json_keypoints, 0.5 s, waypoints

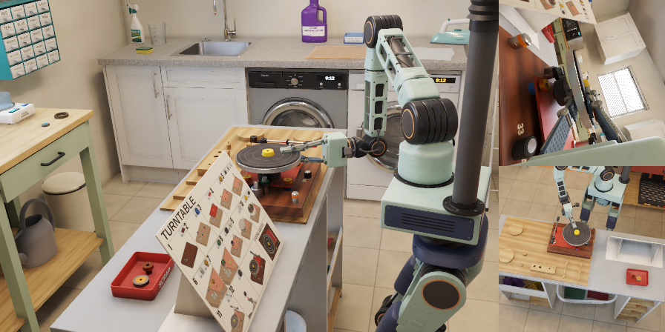R 447 -88 147, 79 61 3, -1 -3 100, 18. Base. Camera -154 1291 803, 43 -80 -42, -89 -45 -6
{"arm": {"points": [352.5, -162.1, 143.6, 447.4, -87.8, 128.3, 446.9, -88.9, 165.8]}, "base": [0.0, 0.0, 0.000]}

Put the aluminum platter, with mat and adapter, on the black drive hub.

{"arm": {"points": [351.8, -162.0, 132.5, 446.8, -88.0, 129.2, 446.1, -88.9, 149.1]}, "base": [0.0, -0.3, 0.000]}
